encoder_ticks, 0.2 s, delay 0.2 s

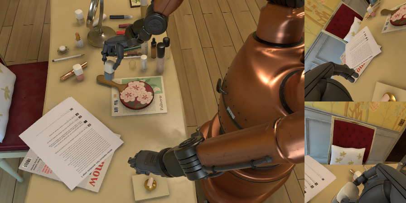R joints -33 50 -31 112 26 -20 33, 580 -86 932, 32 39 -86, 78 -63 0, 14, tips 13 20 104, 12 56 105, 5 38 52, -8 36 47. L joints 39 36 21 114 2 2 -59, 484 260 892, -1 0 -100, -89 45 0, 60, tips 12 -3 105, 20 -75 105, 5 -75 105, -9 -34 55. Torso joints 131. Camera 507 545 1619, -6 -57 -82, -100 10 0
1676,2615,1693,3317,2341,1818,2426,14,13,20,104,12,56,105,5,38,52,-8,36,47,2495,2452,2288,3350,2067,2067,1376,60,12,-3,105,20,-75,105,5,-75,105,-9,-34,55,131

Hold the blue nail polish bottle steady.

1576,2559,1736,3521,2524,1604,2505,0,15,41,98,16,35,98,5,37,53,-8,36,47,2495,2453,2288,3349,2066,2068,1376,60,12,-3,105,20,-76,105,5,-76,105,-9,-34,55,130
